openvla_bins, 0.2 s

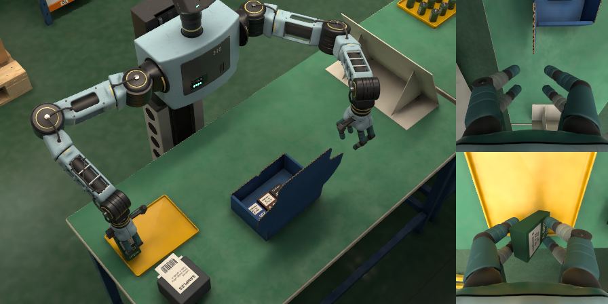R -316 284 1852, 2 61 79, 66 59 -47, 38, tips 19 -27 131, 19 27 132, -19 27 131, -19 -27 131. L 390 -44 1835, 1 61 80, -66 -60 46, 36, tips 19 26 131, 19 -26 131, -19 -26 131, -19 26 131. Base. Camera 2500, -1 -61 -80

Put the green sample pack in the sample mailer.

128 130 130 128 128 128 167 128 112 128 128 145 128 128 145 128 128 111 128 128 128 128 128 128 128 82 128 128 128 128 128 128 128 128 128 128 128 128 128 128 128
